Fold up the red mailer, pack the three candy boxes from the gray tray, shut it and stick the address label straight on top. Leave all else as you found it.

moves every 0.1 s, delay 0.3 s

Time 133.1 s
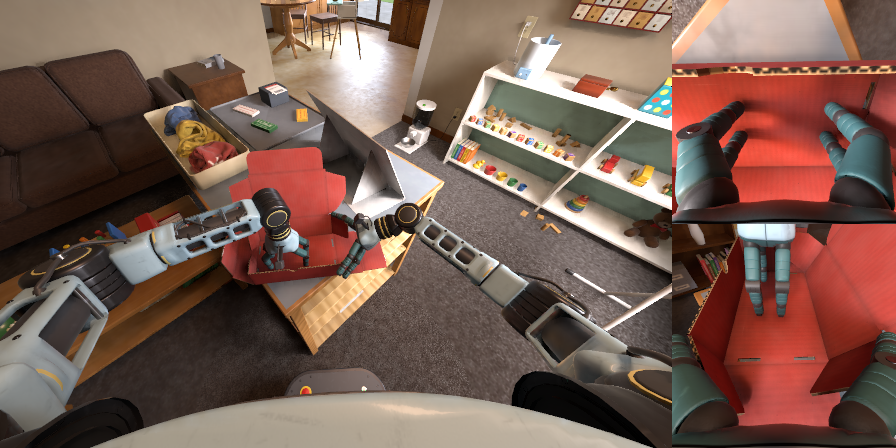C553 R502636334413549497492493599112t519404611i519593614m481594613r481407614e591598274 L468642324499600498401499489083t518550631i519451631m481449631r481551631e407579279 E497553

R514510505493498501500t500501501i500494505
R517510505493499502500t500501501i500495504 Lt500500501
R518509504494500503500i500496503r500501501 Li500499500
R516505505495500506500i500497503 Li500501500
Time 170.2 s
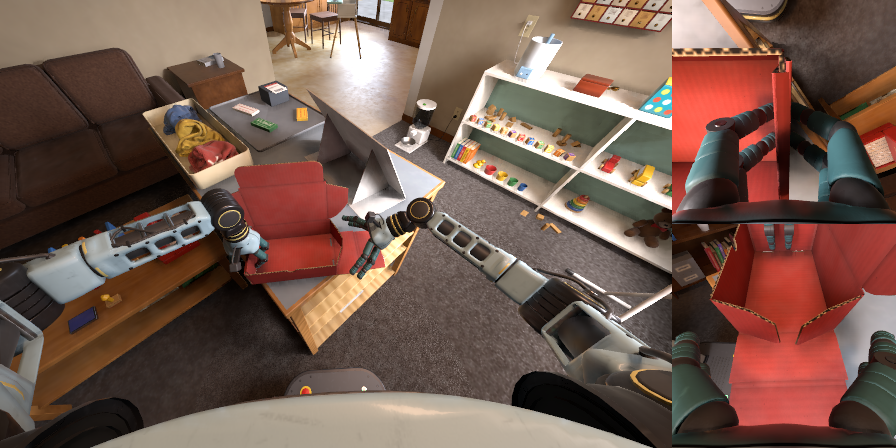C553 R512636332418557492490499599112t519411617i519590616m481589617r481411617e597594273 L444640321499600499401499489005t519510628i519488628m481489627r481510628e392572267 E497553

R504488493506490495500t500513508i500487508m500487508r500513508
R505484492508486494500t500511507i500488507m500489507r500512507
R505483491509484493500t500512507i500487508m500487508r500513508
R503482492510483492500t500511505i500489506m500488506r500511506
R501484492510483492500t500511503i500489504m500488504r500511504
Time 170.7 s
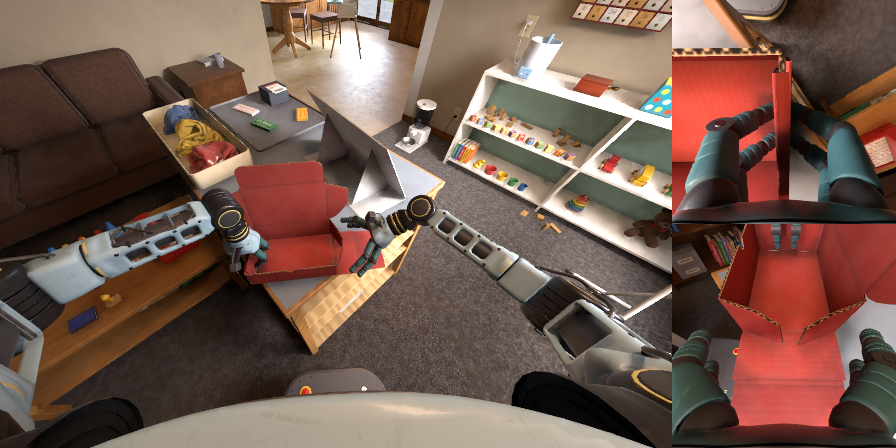C553 R512634331420560490485496599112t519422624i519580623m481579623r481420623e598593274 L444640321499600499401499489005t519510628i519488628m481489627r481510628e392572267 E497553

R499484493510482491500t500504501i500490502m500495502r500509502
R497486494509482492500t500504500i500493501m500494501
R495487495509482492500t500505501i500492502m500492502r500508502
R493488496509483492500t500502500i500499500m500497500r500501500
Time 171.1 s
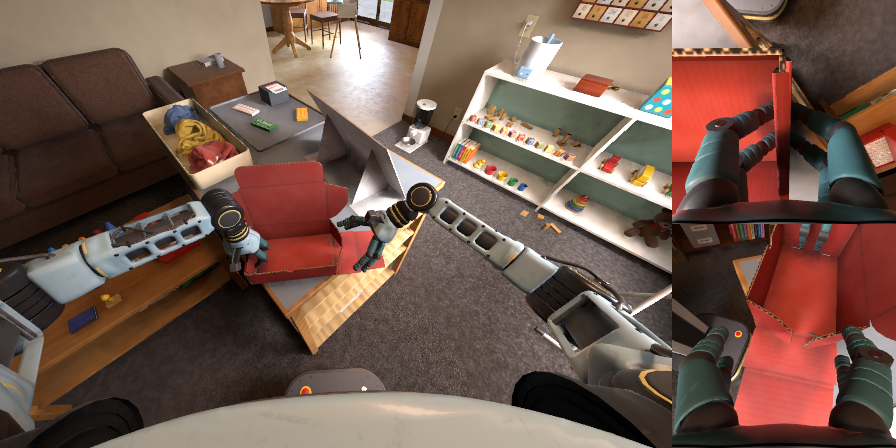C553 R514629328428568483466487593112t519436631i519567630m481566630r481433630e599589277 L443640321499600499401499489005t519510628i519488628m481489627r481510628e392572267 E497553

R492487497510483492500e488486519
R490487498510483491500
R488487499510483491500
R487488499510483492500
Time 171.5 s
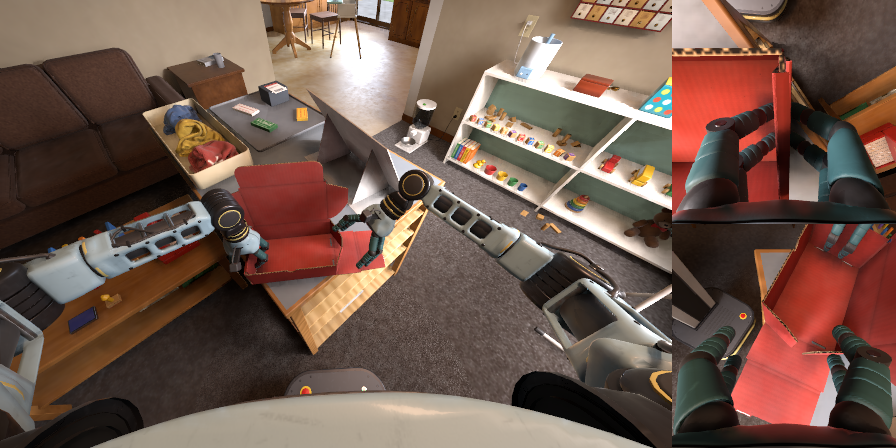C553 R513624327439576478447481582101t519441631i519558632m481559632r481441632e597586282 L444640321499600499401499489005t519510628i519488628m481489627r481510628e392572267 E497553

R486489499509483492500
R485490499509482492500
R484492499509482492500
R483493500510483492500
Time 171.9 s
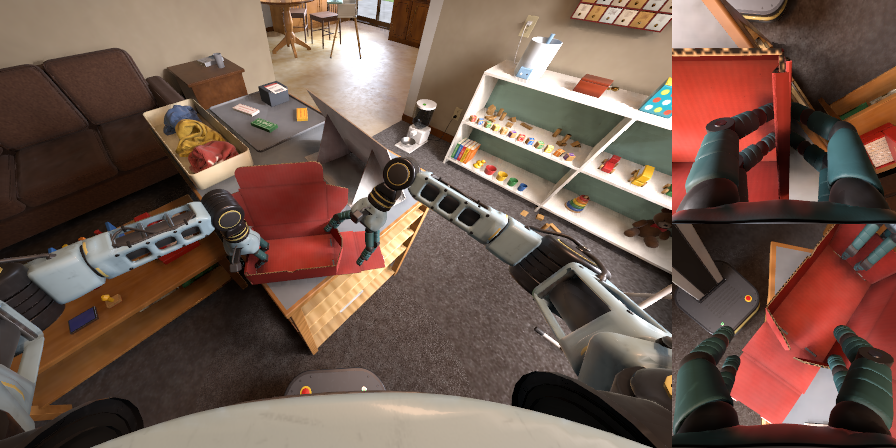C553 R509620326451584476430478568104t519440631i519560631m481560631r481440631e592582288 L444641321499600499401499489005t519510628i519488628m481489627r481510628e392572267 E497553

R483494500510483492500
R483496500511483492500
R482498500510483492500
R480500500510483492500
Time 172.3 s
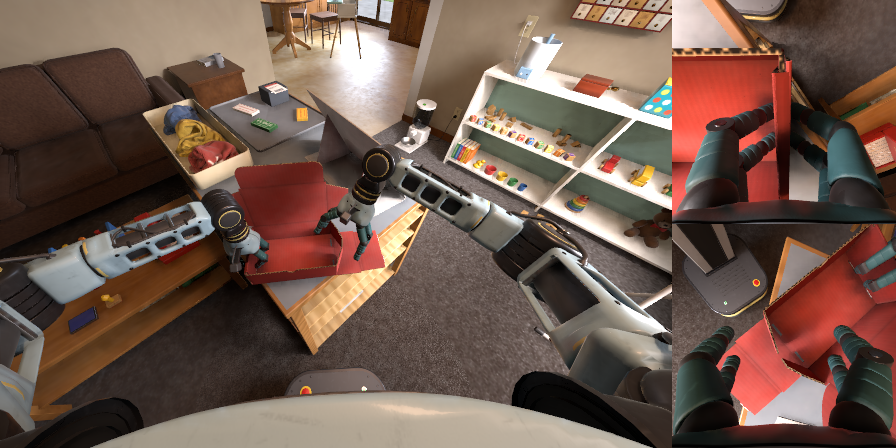C553 R504617326464590477416479550104t519440631i519560631m481560631r481440631e584579293 L444641321499600499401499489005t519510628i519488628m481489627r481510628e392572267 E497553

R477501500510483492500
R475503500510483492500
R473504501510483492500
R473505502511483492500
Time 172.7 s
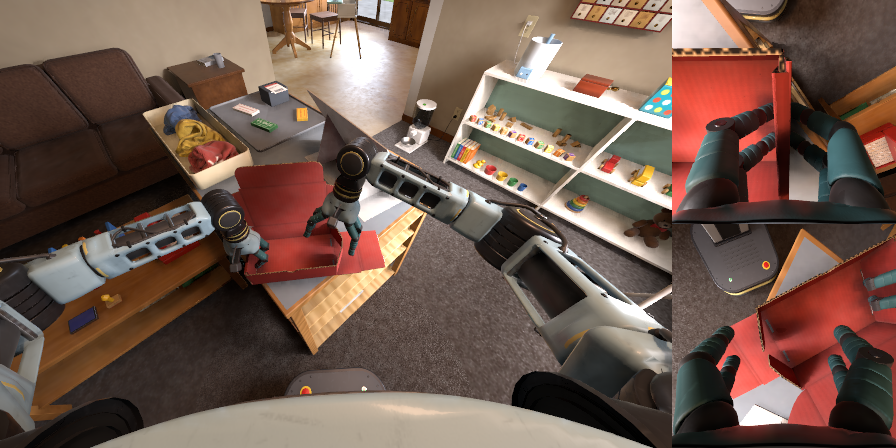C553 R499616326477595482406483530104t519440631i519560631m481560631r481440631e576575297 L444641321499600499401499489005t519510628i519488628m481489627r481510628e392572267 E497553

R474506502511483492500
R477508502511483492500
R481511501509484493500
R485523502507489495500 Lr500495498
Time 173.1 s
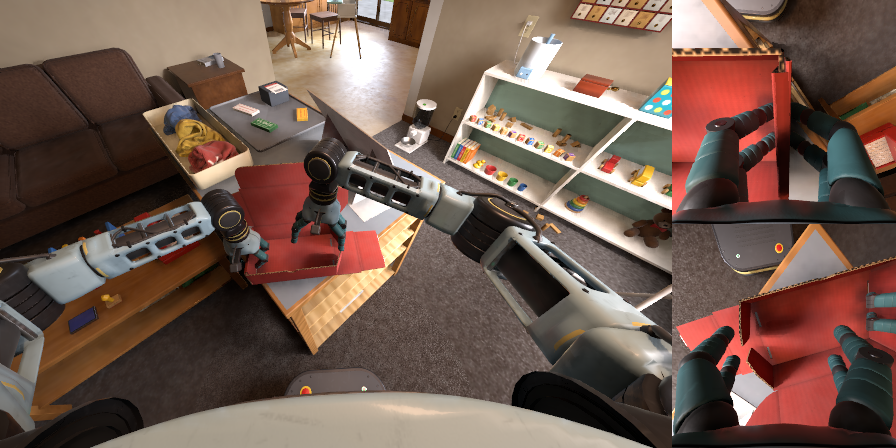C553 R490617327489599489401490509104t519440631i519560631m481560631r481440631e565572300 L444641321499600499401499489005t519510628i519488628m481489627r481510628e392572267 E497553

R489536502
R493546502
R496548501
R498543500
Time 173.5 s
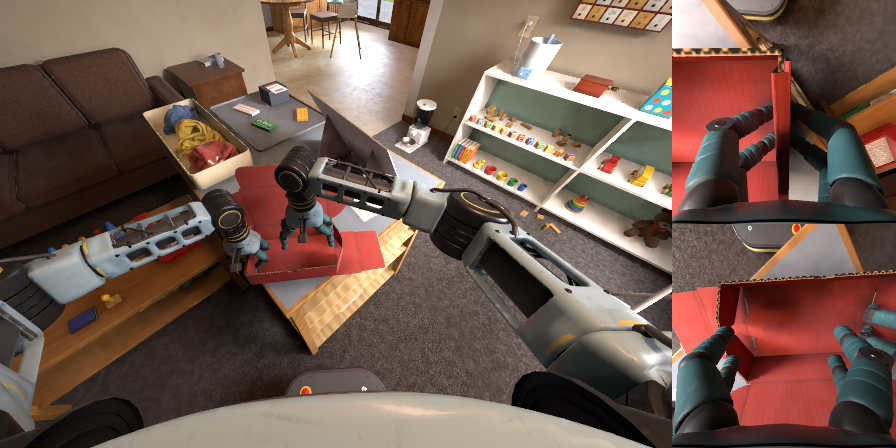C553 R483621328498600498401498490104t519440631i519560631m481560631r481440631e555570300 L444641321499600499401499489005t519510628i519488628m481489627r481510628e393572267 E497553

R500535499e496509495
R501525499
R501517499
R501511499500500501500 Li500505498
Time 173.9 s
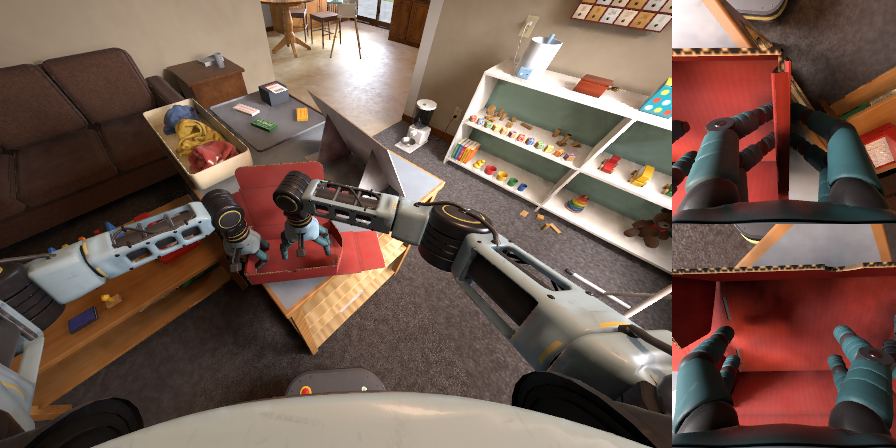C553 R481635329500600500401500488104t519440631i519560631m481560631r481440631e551575298 L444641321499600499401499489005t519510628i519488628m481489627r481510628e392572267 E497553

R501508500
hold
Rr500501500
hold
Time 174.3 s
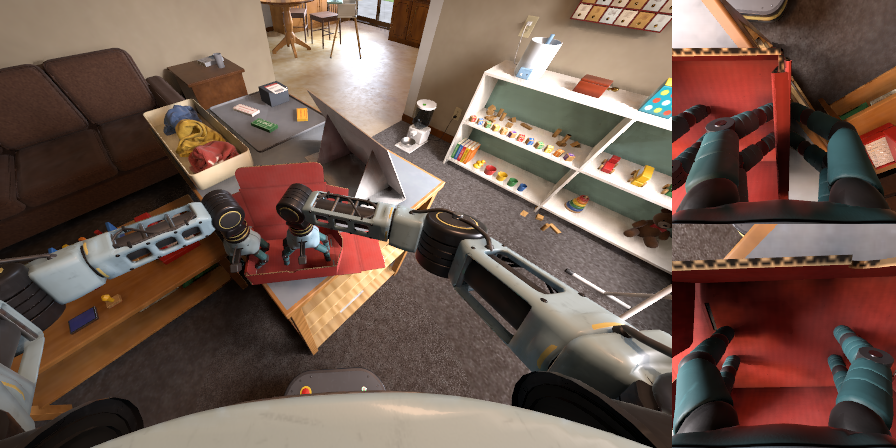C553 R481642328499600500401499488104t519440631i519560631m481560631r481439631e550578297 L444641321499600499401499489005t519510628i519488628m481489627r481510628e393573267 E497553

hold
L500503500503500500500t500499499i500503499m500502500r500496499
L500502501506500501500i500502499m500501500r500497499
Ri500500501 L500501503511500501500t499500500r500498500
Rr500502501 L500500505514500502500i500501500m500501500
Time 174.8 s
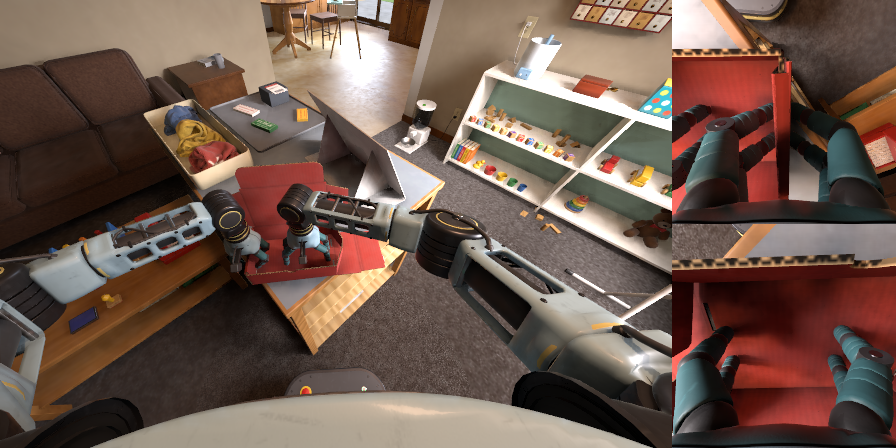C553 R481642329498600500401498488104t519440631i519560631m481560631r481439631e550578297 L444641322499600499401499489005t519510628i519488628m481489627r481510628e393573267 E497553

L499498507517500502500r500498500
L499497508518500502500t500497500i500504500m500503500r500495499
L500497507519500502500m500504499
Rt499500501 L500497506518500502500i500505499
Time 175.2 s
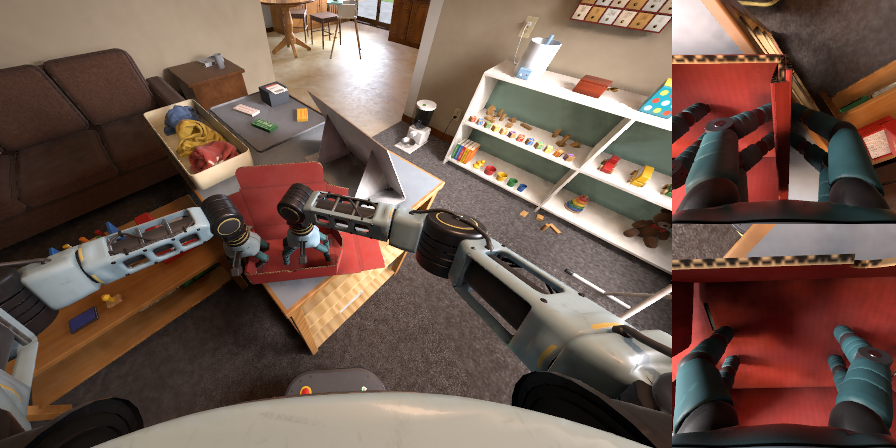C553 R481642329498600500401498488104t519440631i519560631m481560631r481439631e550578297 L444641323498600509401499488007t518511628i519488628m481488628r481511629e391572265 E497553

L500496507518500502500m500505498
L500496507518500502500
Ri500499500 L500496507519500502500
Rm500498501r500503501 L500496507519500502500r500497499
